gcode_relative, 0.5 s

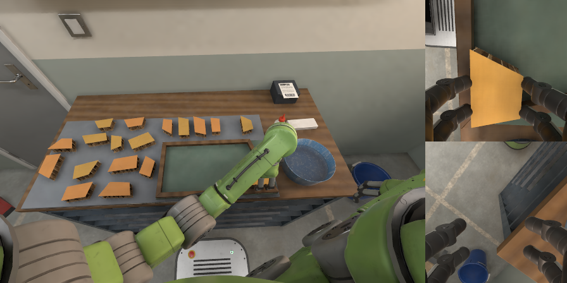R 229 -528 108, 0 0 -100, 75 66 0, 64, tips 18 -40 147, 18 40 147, -18 40 147, -18 -40 146. L 358 -193 69, 0 0 -100, 100 3 0, 52, tips 18 34 146, 18 -34 146, -18 -35 146, -18 35 146. Base. Head -3 56. Camera 103 -6 705, 56 -2 -83, -5 -100 0

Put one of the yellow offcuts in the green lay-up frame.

T1 G91 G1 X0.0 Y0.0 Z0.0 A0.0 B0.0 C0.0 S64.0
T2 G91 G1 X-5.1 Y-6.0 Z-8.8 A0.0 B0.0 C0.0 S51.2
T2 M100 (thumb) 0.0 9.9 1.9
T2 M100 (index) 0.0 -14.1 2.6
T2 M100 (middle) 0.0 -15.2 2.7
T2 M100 (ring) 0.0 14.9 2.8
